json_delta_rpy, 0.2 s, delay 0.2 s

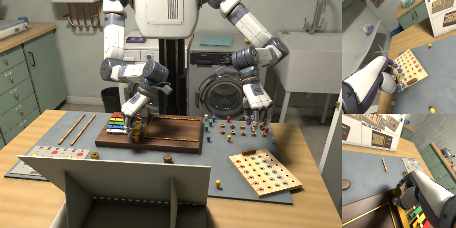R 545 -59 933, 0 0 -100, 67 -74 -1, 19, tips 13 23 125, 17 70 126, 7 44 71, -10 41 64, -21 41 57. L 561 342 988, 0 0 -100, -91 -41 1, 12, tips 11 -26 124, 21 -72 125, 6 -34 78, -12 -67 121, -18 -33 68. Base. Camera 1418 181 1490, -87 -11 -48, -12 99 -2

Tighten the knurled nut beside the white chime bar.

{"right": {"grip": 0.04, "thumb": {"thumb_x": 1.3, "thumb_y": 5.3, "thumb_z": -0.8}, "index": {"index_x": -1.1, "index_y": -4.8, "index_z": -1.4}}}
